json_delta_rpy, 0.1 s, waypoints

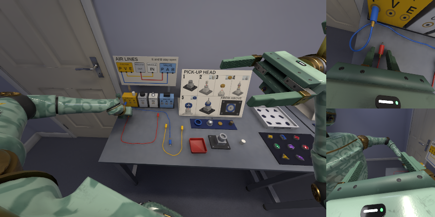R 395 -45 452, -43 90 -7, 89 44 11, 110. L 516 424 22, 48 16 -86, 33 -94 1, 32. Base. Camera 151 29 571, 65 25 -71, 36 -93 0

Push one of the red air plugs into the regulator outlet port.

{"right": {"position": {"x": 0.3, "y": -0.1, "z": 0.1}}, "left": {"position": {"x": 3.2, "y": 1.2, "z": -7.6}, "rotation": {"roll": -0.2, "pitch": 0.5, "yaw": 0.5}, "grip": 0.00}, "base": {"forward": -0.1, "left": -0.5, "turn_left": 0.0}}
